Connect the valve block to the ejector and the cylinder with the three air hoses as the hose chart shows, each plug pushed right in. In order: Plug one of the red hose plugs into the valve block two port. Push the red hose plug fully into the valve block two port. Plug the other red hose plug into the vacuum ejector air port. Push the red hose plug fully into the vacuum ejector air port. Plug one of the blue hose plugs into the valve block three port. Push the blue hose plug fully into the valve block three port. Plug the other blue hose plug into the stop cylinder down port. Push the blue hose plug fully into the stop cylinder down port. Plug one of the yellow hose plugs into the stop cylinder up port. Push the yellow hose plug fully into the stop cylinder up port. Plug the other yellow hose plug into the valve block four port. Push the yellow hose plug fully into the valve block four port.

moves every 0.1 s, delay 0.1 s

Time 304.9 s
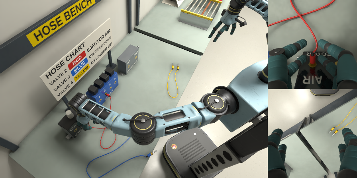C556 R633649447500600500412500452112t519434631i519566631m481566631r481434631e702628447 L449708338500600500448500415020t519518631i519482631m481481631r481519631e517643303

L523473486
L531465481
L538459477
L542458474e525506461
L542459474
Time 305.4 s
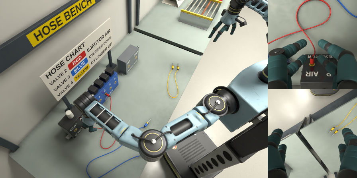C556 R633649447500600499412500452112t519434631i519566631m481566631r481434631e702628447 L462694330499600500448500415020t519518631i519481631m481481631r481519631e526643285

L538466477
L532472482
L524480487
L516485491
L510492495
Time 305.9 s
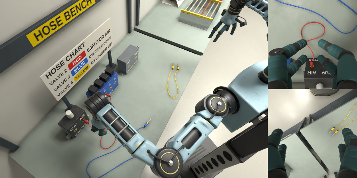C556 R633649447500600500412500452112t519434631i519566631m481566631r481434631e702628447 L475682322499600500448500415020t519518631i519481631m481481631r481519631e534645276

hold
hold
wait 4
L501499500
L501499501
hold
